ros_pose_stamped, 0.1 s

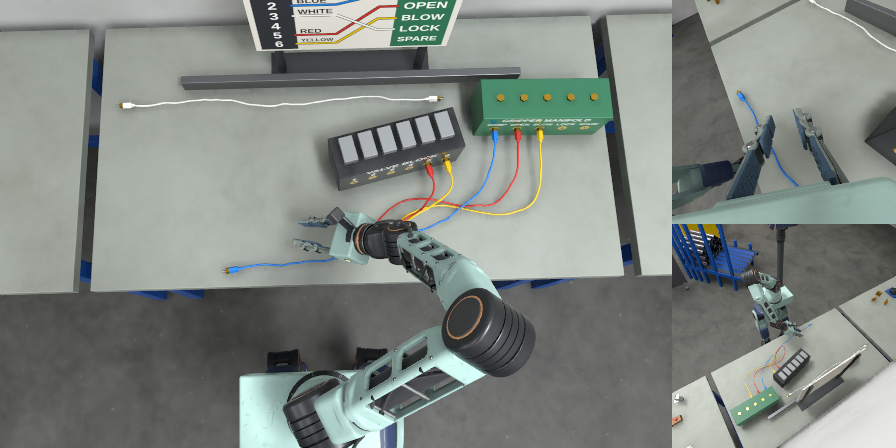R 398 34 98, 22 68 -70, 95 -31 0, 35. Base. Camera 153 -28 1352, 20 -1 -98, -3 -100 0
pose: {position: {x: 0.3976, y: 0.0335, z: 0.0978}, orientation: {x: -0.744, y: -0.542, z: -0.316, w: 0.228}}
gripper: {position: 0.0348}
base: {forward: 0.0000, left: 0.0000, turn_left: 0.000}

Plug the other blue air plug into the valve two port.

pose: {position: {x: 0.3792, y: 0.0844, z: 0.0976}, orientation: {x: -0.702, y: -0.596, z: -0.299, w: 0.251}}
base: {forward: 0.0002, left: 0.0000, turn_left: 0.000}
